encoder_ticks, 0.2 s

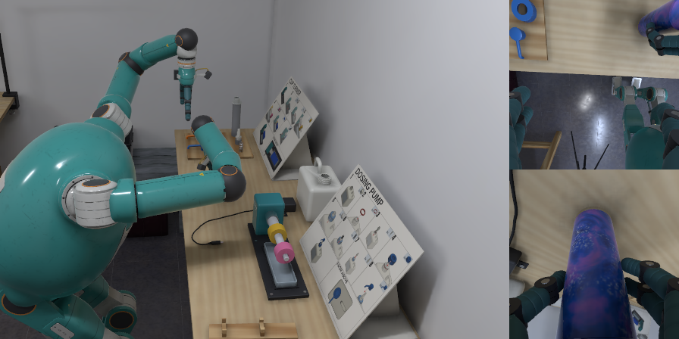R joints 120 21 -69 98 66 -81 -30, 455 199 100, 36 35 -87, -70 72 0, 53, tips 0 -35 145, 12 35 147, -12 34 147. L joints 149 109 -79 120 -54 115 -40, 334 348 274, 0 0 -100, 0 -100 0, 126, tips 0 75 145, 12 -74 147, -12 -74 147. Torso joints 358. Base. Camera 245 -1354 938, 17 87 -46, 98 -16 6
3416,2286,1268,3168,2800,1127,1708,53,0,-35,145,12,35,147,-12,34,147,3748,3290,1148,3417,1431,3358,1598,126,0,75,145,12,-74,147,-12,-74,147,358,0,0,2048

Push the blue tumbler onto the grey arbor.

3416,2286,1268,3168,2800,1127,1708,35,0,-9,137,12,14,142,-12,14,142,3748,3290,1148,3417,1431,3358,1598,126,0,75,145,12,-74,147,-12,-74,147,358,0,0,2048
